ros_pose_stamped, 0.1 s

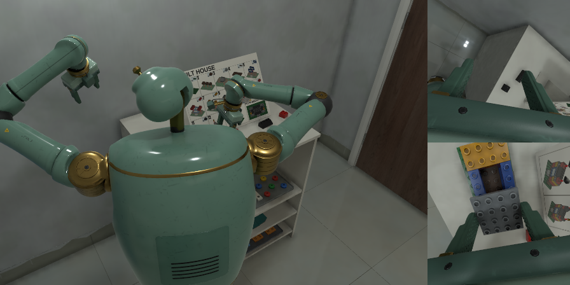R 483 -214 105, 9 18 -98, 94 31 14, 63. L 508 268 318, 43 0 -90, 61 -74 29, 73. Base. Camera -614 73 926, 77 -17 -61, -21 -98 2
right_pose: {position: {x: 0.4828, y: -0.2136, z: 0.1049}, orientation: {x: -0.578, y: -0.810, z: -0.097, w: 0.016}}
right_gripper: {position: 0.0629}
left_pose: {position: {x: 0.5075, y: 0.2680, z: 0.3183}, orientation: {x: 0.909, y: 0.353, z: 0.208, w: 0.080}}
left_gripper: {position: 0.0729}
base: {forward: 0.0000, left: 0.0000, turn_left: 0.000}

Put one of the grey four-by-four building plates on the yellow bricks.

right_pose: {position: {x: 0.4842, y: -0.2142, z: 0.0984}, orientation: {x: -0.578, y: -0.810, z: -0.097, w: 0.016}}
right_gripper: {position: 0.0529}
left_pose: {position: {x: 0.5074, y: 0.2678, z: 0.3183}, orientation: {x: 0.909, y: 0.353, z: 0.208, w: 0.080}}
